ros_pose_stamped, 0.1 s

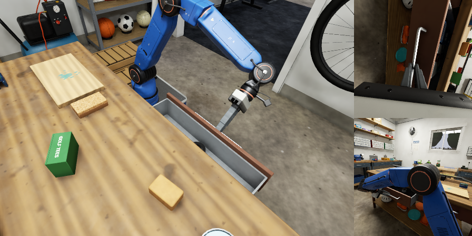R 1007 -205 69, 0 -77 -64, 0 -64 77, 10. Camera 1265 -701 691, -49 48 -73, 67 74 4
pose: {position: {x: 1.0071, y: -0.2047, z: 0.0685}, orientation: {x: 0.907, y: 0.000, z: 0.002, w: 0.422}}
gripper: {position: 0.0097}

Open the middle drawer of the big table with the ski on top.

pose: {position: {x: 1.0068, y: -0.1514, z: 0.0694}, orientation: {x: 0.907, y: 0.000, z: 0.003, w: 0.421}}
gripper: {position: 0.0000}
